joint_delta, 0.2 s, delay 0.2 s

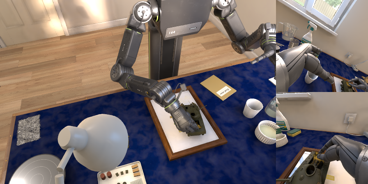R joints 30 32 -23 101 45 -57 47, 605 -141 75, 16 63 -76, 99 -13 11, 0, tips 12 33 104, 14 46 106, 5 37 61, -8 34 54, -18 33 49. L joints 15 31 2 132 46 -64 81, 517 172 224, 39 -86 -32, -91 -42 1, 81, tips 13 10 103, 18 -89 104, 3 -89 105, -11 -90 102, -24 -88 86. Torso joints 601. Camera 969 -444 780, -65 14 -75, 26 96 -5

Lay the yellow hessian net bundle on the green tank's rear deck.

R499500500500499501500502t500494500i499506500m500500501r500499501l500500501
